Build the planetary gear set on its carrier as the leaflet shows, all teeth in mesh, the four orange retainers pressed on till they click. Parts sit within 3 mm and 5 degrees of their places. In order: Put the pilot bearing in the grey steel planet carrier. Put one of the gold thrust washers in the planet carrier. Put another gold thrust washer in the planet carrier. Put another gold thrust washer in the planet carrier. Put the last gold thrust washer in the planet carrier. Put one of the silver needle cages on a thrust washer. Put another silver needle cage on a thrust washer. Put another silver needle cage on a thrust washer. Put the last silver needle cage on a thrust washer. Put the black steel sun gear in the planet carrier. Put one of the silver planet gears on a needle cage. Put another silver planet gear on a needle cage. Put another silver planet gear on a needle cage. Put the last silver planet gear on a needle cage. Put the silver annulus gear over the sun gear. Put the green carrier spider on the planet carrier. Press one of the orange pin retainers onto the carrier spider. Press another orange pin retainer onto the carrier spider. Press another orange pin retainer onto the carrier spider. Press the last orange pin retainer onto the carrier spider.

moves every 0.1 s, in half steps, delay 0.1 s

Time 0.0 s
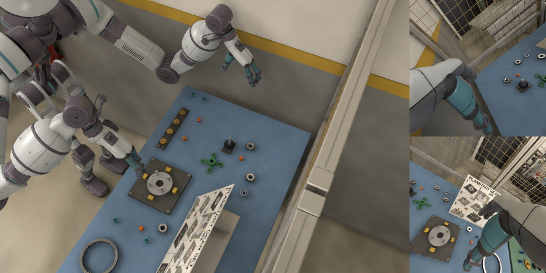C557 R428780410501600500583499444119t521487652i530630654m506630655e314782380 L531790514499600500418499557119t521514652i530370654m506370654e456827560

hold
Ri499500500m500498500
Ri497500500m500476498
Ri494500500m501446482
Ri493500499m502434454
Rm502453449
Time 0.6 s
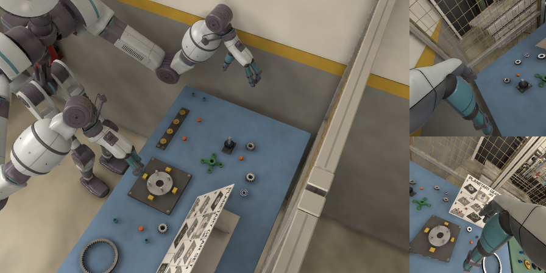C557 R428780410501600500583499444109t521486652i527630653m506601650e314782380 L531790514499600500418499557119t521514652i530370654m506370654e456827560

Rm502480464
hold
Rm500498492
Ri499499500m500500494
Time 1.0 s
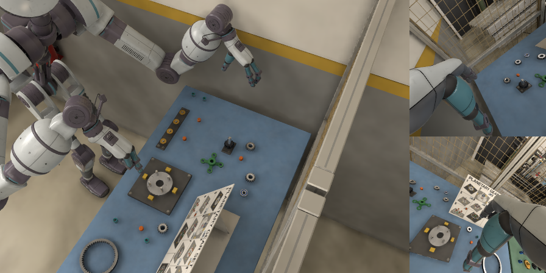C557 R428780410501600500583499444083t521486652i522626654m508554599e314782380 L531790514499600500418499557119t521514652i530370654m506370654e456827560

Rt500503501i499496500 L502488492
R500496500t500507501i500493500 L504468480500498498500e520474500
Rt500510501i500494499 L508442464502498496500e538452508
Rt500511501i500493499 L511426454502496496500e550432511
